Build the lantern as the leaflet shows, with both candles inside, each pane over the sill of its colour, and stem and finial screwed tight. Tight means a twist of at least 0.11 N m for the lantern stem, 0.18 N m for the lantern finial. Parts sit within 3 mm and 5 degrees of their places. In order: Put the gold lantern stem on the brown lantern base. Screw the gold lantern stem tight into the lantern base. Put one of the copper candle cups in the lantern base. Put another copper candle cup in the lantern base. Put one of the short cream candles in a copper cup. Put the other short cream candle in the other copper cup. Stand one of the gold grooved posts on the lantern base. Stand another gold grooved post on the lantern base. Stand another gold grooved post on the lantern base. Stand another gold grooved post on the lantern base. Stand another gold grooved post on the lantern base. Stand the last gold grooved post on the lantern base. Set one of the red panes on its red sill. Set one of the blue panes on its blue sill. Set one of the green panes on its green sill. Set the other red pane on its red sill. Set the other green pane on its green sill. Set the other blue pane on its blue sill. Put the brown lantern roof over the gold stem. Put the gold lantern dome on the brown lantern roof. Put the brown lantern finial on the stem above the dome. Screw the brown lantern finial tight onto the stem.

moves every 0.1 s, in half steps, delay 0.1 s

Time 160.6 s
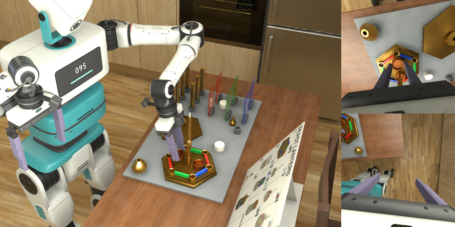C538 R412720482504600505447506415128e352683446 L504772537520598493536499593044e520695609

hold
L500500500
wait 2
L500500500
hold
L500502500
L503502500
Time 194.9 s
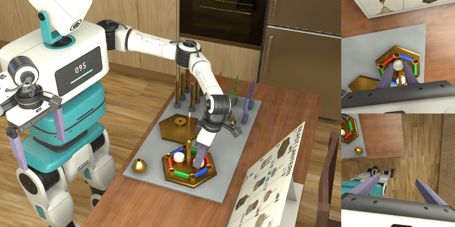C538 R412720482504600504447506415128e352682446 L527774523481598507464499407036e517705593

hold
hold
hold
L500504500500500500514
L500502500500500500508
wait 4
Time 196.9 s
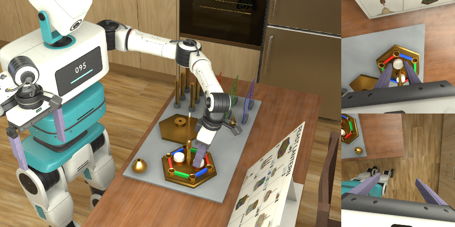C538 R412720482504600505447506415128e352682446 L527771523481598507464500407044e517704593

L504444502
L506434505
L512436519
L517444532
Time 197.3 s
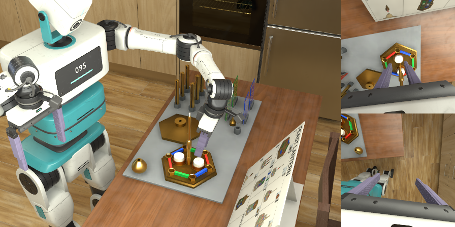C538 R412720482504600505447506415128e352682446 L528760524481598507464499407044e517698594

L524456547
L528466559500500500496
L527470565499508498500e510474558
L525472564499520498500
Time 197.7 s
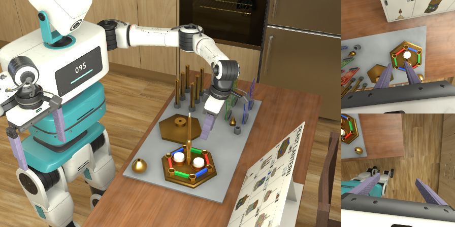C538 R412720482504600505447506415128e352682446 L534749535482598506463499407044e519694603

L519476567496528498500
L511482570495532496496
L499486571496532495500
L490490569496532495496e495494575
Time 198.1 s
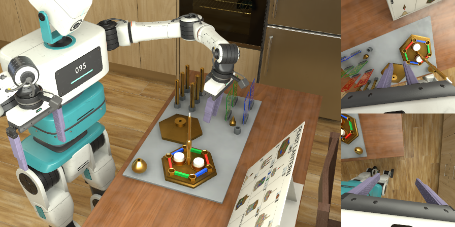C538 R412720482504600505447506415128e352682446 L536745548485599506447497416036e520690617

L487494571495532496500
L486494574496532498500
L485494572496532498500
L485496569496534498500
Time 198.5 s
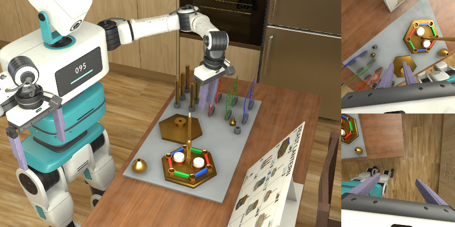C538 R412720482504600505447506415128e352683446 L532742565491599505425497434032e518690634

L487498571495534496500
L488498573495532496503
L488496573496532498500
L488496570496532498500
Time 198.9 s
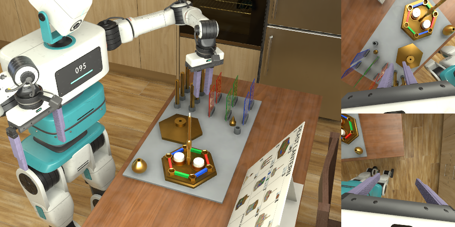C538 R412720482504600505447506415128e352683446 L528742581495600502411497455032e513692652

L488498570495532496500
L484502571496530495503
L484508568499524498496
L488514563500516500500
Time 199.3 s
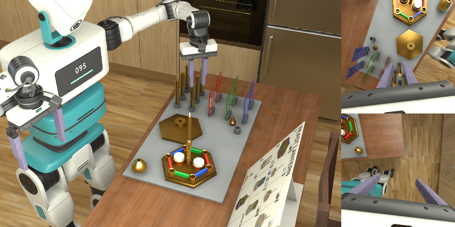C538 R412720482504600505447506415128e352683446 L524741597499600499403499478034e502694667

L492516555500508500500
L493516543
L492514529
L495508516
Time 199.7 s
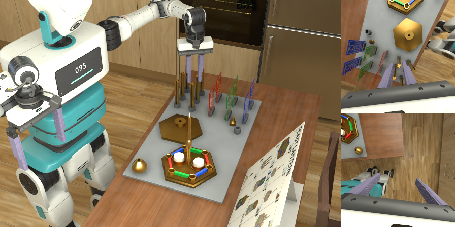C538 R412720482504600505447506415128e352683446 L521745608499600499401499483031e493696677

L498504507
hold
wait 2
L500502500
L500506500
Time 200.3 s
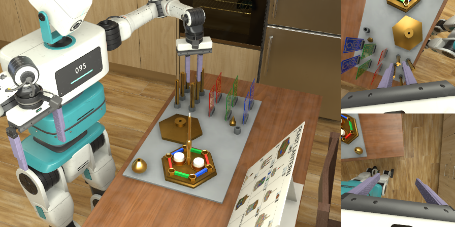C538 R412720482504600504447506415128e352683446 L521746609499600499401499483031e491696679

L500514500
L497520500
L497526500
L498530501
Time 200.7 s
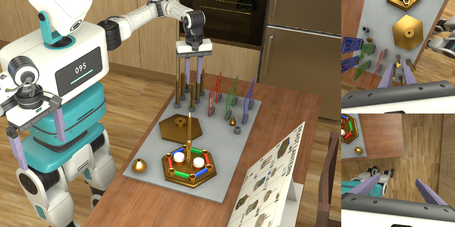C538 R412720482504600504447506415128e352683446 L521749609499600499401499483031e490697679

L500530503
L501530502
L500528500
L500522500
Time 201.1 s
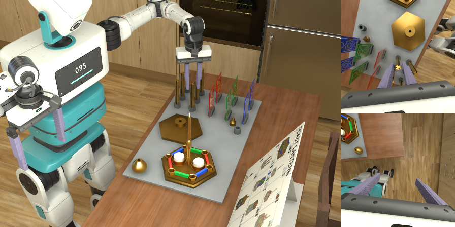C538 R412720482504600504447506415128e352683446 L521755609499600499401499483031e489697680

L500514500
L500508500
hold
hold
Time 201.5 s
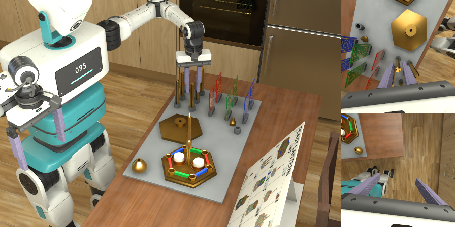C538 R412720482504600504447506415128e352683446 L520759609499600499401499483031e488697681

L500500500
hold
L500500500500500500469
hold
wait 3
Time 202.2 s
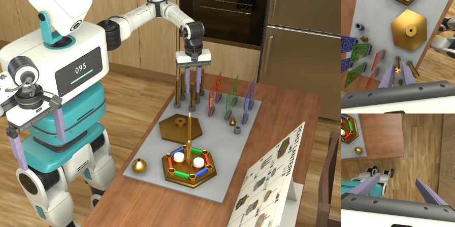C538 R412720482504600505447506415128e352683446 L520759610499600499401499483018e488697681

hold
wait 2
L500496500
L500490500
L500480500
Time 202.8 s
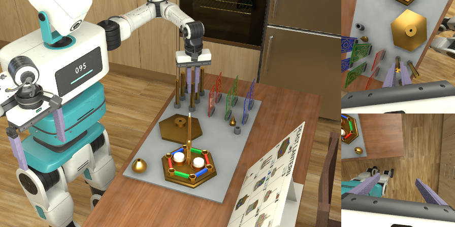C538 R412720482504600504447506415128e352683446 L520758610499600499401499483015e488697681

L500472500
L499462498
L499456498
L498454494
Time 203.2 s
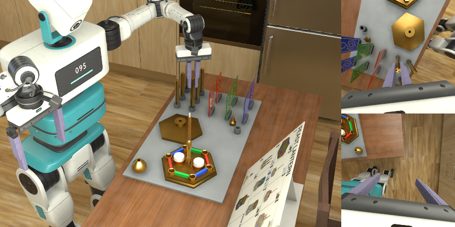C538 R412720482504600504447506415128e352683446 L520751609499600499401499483015e489697680

L500456487
L505466474500498500500
L505480461500494500500
L505492454500492500500
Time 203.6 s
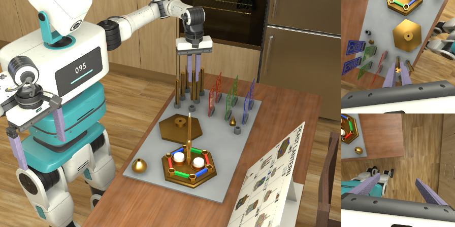C538 R412720482504600504447506415128e352683446 L521743605499600499402499482015e493696677

L508498451500490500500
L508500451500490500500
L506498455500490500500e529490465
L503498462499490498500
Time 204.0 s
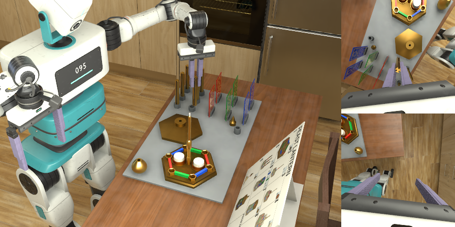C538 R412720482504600504447506415128e352682446 L523742594499600500403499474015e502695668

L503498468497492500500
L501500479
L501498489500498500500
L501498494
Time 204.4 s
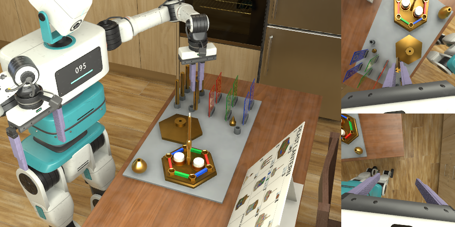C538 R412720482504600504447506415128e352682446 L523742589499600499405498470015e506694663

hold
hold
hold
L501500494
L503500485500498500500
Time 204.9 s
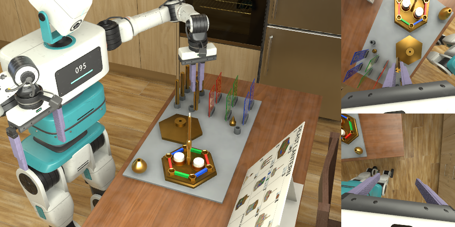C538 R412720482504600504447506415128e352682446 L523742588499600499405499469015e506694663

L507500469500494500500
L510500457500492500500
L512500443500490500500
L515500431500488500500
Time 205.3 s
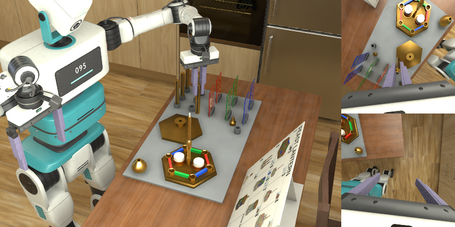C538 R412720482504600504447506415128e352682446 L525742580499600499406499465015e510693657

L515500425499488498500
L514500423499488498500
L514500423499488498500
L514500423499488498500
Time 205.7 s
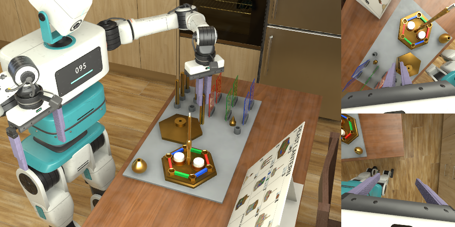C538 R412720482504600504447506415128e352682446 L529742563499600499410499456015e517692642

L514500423499486498500
L514500423499486498500
L515500425499488498500
L514500426499488498500e502488430
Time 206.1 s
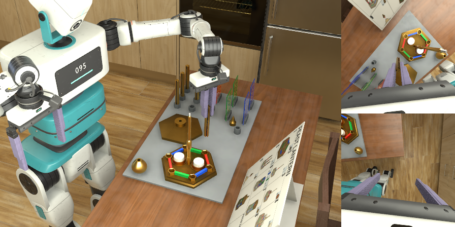C538 R412720482504600504447506415128e352682446 L533742546499600499415499447015e520691625

L505500425499488498500
L494500424499488498500
L483502425499488498500
L475502428499492498500
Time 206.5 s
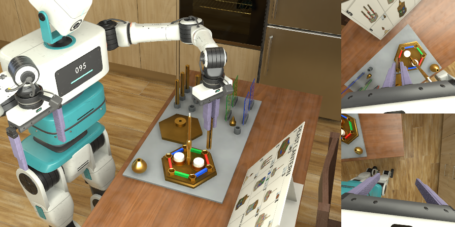C538 R412720482504600504447506415128e352682446 L533742530499600499421499439015e520689609

L469504430
L465504431
L461508437
L458514446
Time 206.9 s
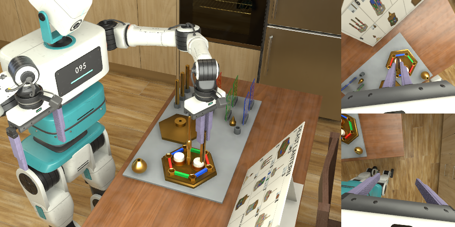C538 R412720482504600504447506415128e352682446 L526743514500600499422499438015e516689594

L461524462
L470528478498498501500
L485524491
L496516498
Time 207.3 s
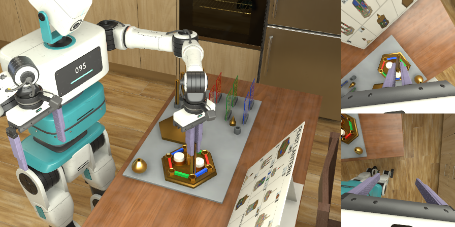C538 R412720482504600504447506415128e352682446 L519748507500600499422499437015e514691586

L498508501
hold
L500500500
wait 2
L500500500
L502502499
hold
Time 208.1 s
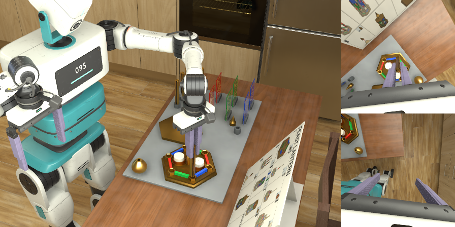C538 R412720482504600505447506415128e352682446 L518750507500600499422499437015e514692586

L502502499
L500504497
L500506497
L502506499
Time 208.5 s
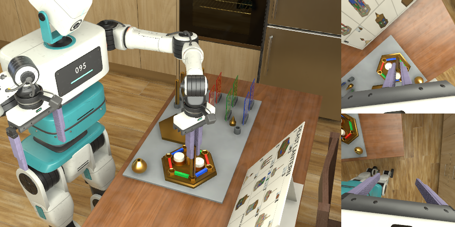C538 R412720482504600504447506415128e352682446 L519751507499600499422499437015e514692586

L502506499
L500506500
L502508499
L502510499
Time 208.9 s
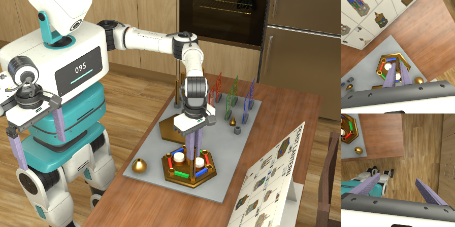C538 R412720482504600504447506415128e352682446 L519752507499600499422499437015e514693586

L503508498
L503504498
L503504498
L502506496
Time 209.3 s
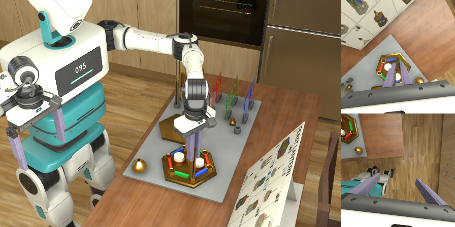C538 R412720482504600504447506415128e352682446 L519753507499600499422499437015e514694586

L502506496
L502506496
hold
L500506497
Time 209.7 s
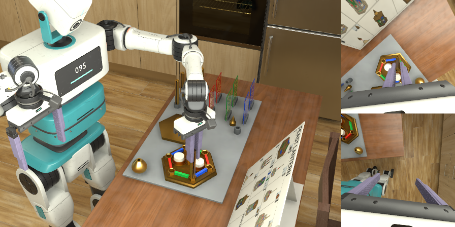C538 R412720482504600504447506415128e352682446 L519754507499600500422499437015e514694585

hold
L502500499500500500500
hold
hold
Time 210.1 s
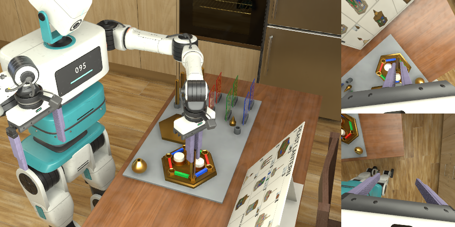C538 R412720482504600504447506415128e352682446 L519754507499600500422499437015e514694585

hold
hold
hold
L500500497498500497500
L502502499
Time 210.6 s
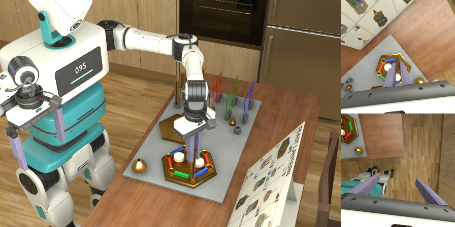C538 R412720482504600505447506415128e352682446 L519754507499600500422499437015e514694585

L503502498497500500500
L503504498
hold
L502506499
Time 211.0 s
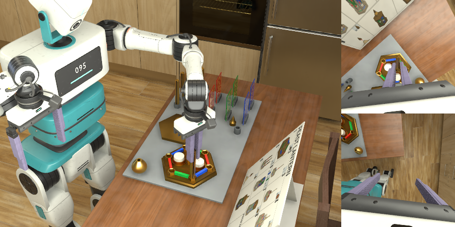C538 R412720482504600504447506415128e352682446 L519754507499600499422499437015e514694586

L502508499
hold
L502510499
hold
L500512500
hold
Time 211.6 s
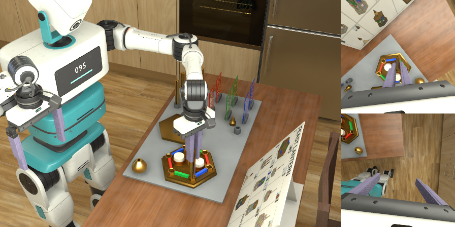C538 R412720482504600504447506415128e352682446 L519754507499600499422499437015e514694586

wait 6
L500510497
hold
L500508500
L500506500
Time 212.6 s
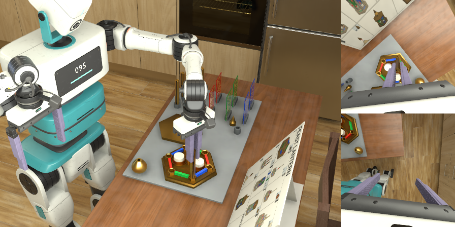C538 R412720482504600504447506415128e352682446 L519754507500600499422499437015e514694586

L502504499
L502500499
hold
L500498500
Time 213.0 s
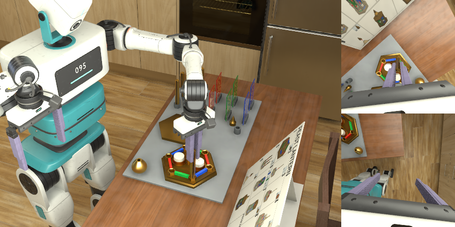C538 R412720482504600504447506415128e352682446 L519754507499600499422499437015e514694586

L500496500
hold
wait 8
L500502500
L500508500
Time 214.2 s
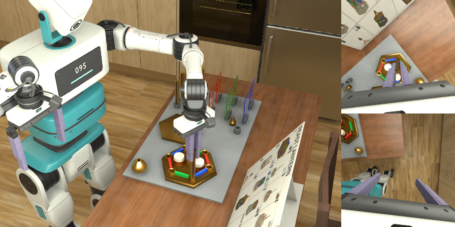C538 R412720482504600504447506415128e352682446 L519754507499600499422499437015e514694586

L500514500
L502516499
L502522499
L502526499
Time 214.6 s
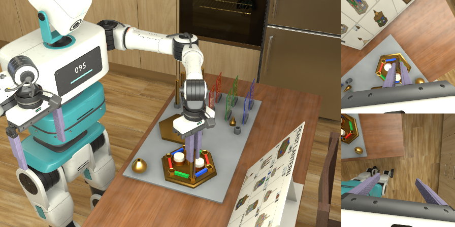C538 R412720482504600504447506415128e352682446 L519754507500600499422499437015e514694586

L500528500
L502530499
hold
L502532499
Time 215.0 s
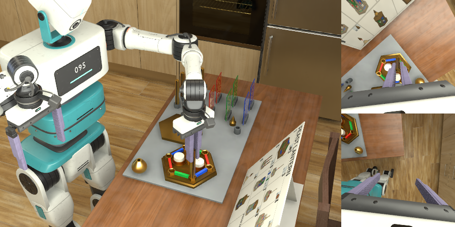C538 R411720482504600504447506415128e352682446 L519754507500600499422499437015e514694586

hold
hold
hold
L502530499
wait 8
L502528499
L500524500
L500520500
L500516500
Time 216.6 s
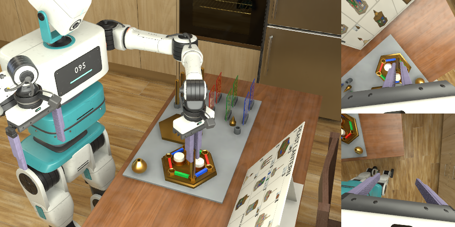C538 R411720482504600504447506415128e352682446 L519754507500600499422499437015e514694586

L500514500
L500512500
L500510500
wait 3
L500508500500500500515
L500506500500500500513
L500504500
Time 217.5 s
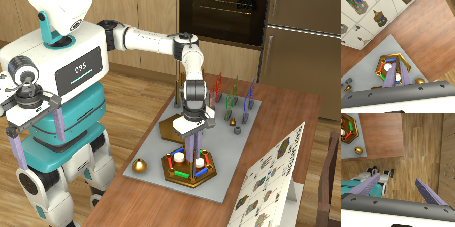C538 R412720482504600504447506415128e352682446 L519754507500600499422499437015e514694586

L500502500
hold
hold
hold
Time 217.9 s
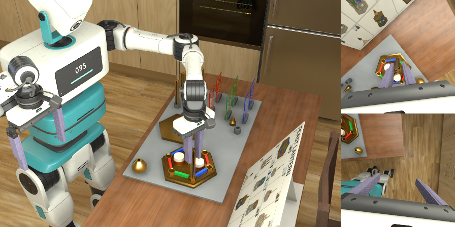C538 R412720482504600504447506415128e352682446 L519755507500600499422499437028e514694586

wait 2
L500492500
L500482500
L499466498
L499452498
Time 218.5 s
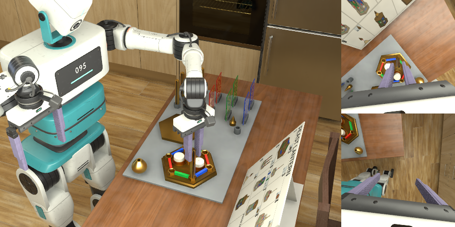C538 R412720482504600504447506415128e352682446 L519752507500600499422499437028e514693586

L498442501
L494444502
L484456505
L469472509
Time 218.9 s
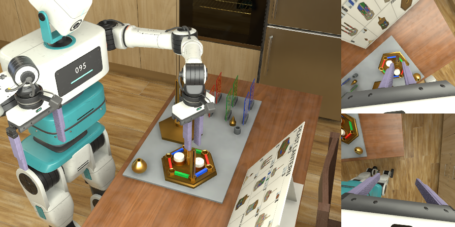C538 R412720482504600504447506415128e352682446 L518740507500600498422499437028e513687586

L452488517
L440496524500502500500
L436500535501506502500
L440502544501508502500
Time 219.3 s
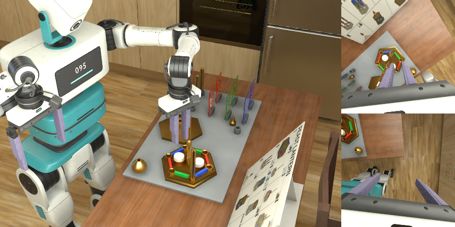C538 R412720482504600505447506415128e352682446 L506737511500600498422499438028e514686589

L457502556500510500500e513486546
L473500566501512502500
L491498580501512502500e517492571
L504498588501514502500
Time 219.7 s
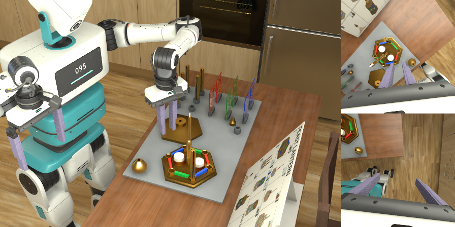C538 R412720482504600505447506415128e352683446 L497737524500600498417499445028e517684598

L510500591501514502500
L511500590502514503500
L513498591501514502500
L512500594501514502500
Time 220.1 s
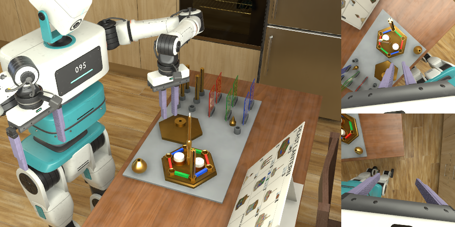C538 R412720482504600505447506415128e352682446 L499737544500600498411499454028e520685617

L511500593503516500500
L510498591503516500500
L511498590501514502500
L511500590501514502500
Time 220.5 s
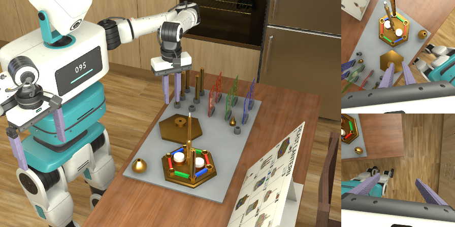C538 R412720482504600505447506415128e352682446 L501736565499600498407499464028e517688638

L509500589503514500500
L509498589503514500500
L509498589502514499500
L508498592503514500500
